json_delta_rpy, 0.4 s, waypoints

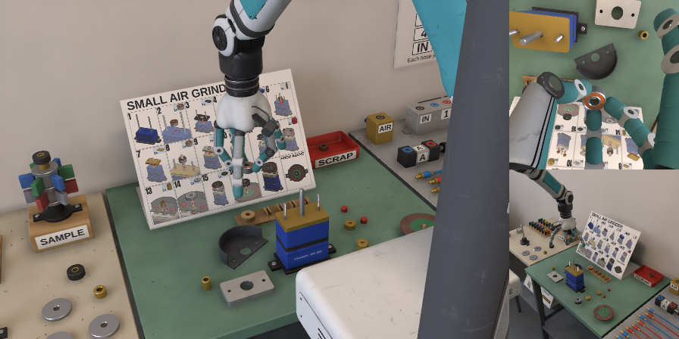R 567 123 239, 0 0 -100, 76 65 1, 21, tips 0 -18 146, 89 -29 145, 11 15 146, -11 15 146, -90 -29 145. Base. Camera -272 417 775, 80 -29 -53, -37 -93 -5

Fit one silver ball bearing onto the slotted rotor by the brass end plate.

{"arm": {"position": {"x": -36.6, "y": -78.9, "z": -23.2}, "rotation": {"roll": -0.3, "pitch": 0.2, "yaw": -36.1}, "grip": 0.04, "thumb": {"thumb_x": 0.0, "thumb_y": 10.4, "thumb_z": -5.4}, "index": {"index_x": -0.1, "index_y": -0.1, "index_z": 0.0}, "middle": {"middle_x": -6.1, "middle_y": -7.8, "middle_z": -4.8}, "ring": {"ring_x": 6.2, "ring_y": -7.8, "ring_z": -4.7}, "little": {"little_x": 0.5, "little_y": 0.1, "little_z": 0.2}}, "base": {"forward": -0.1, "left": -0.2, "turn_left": 0.0}}
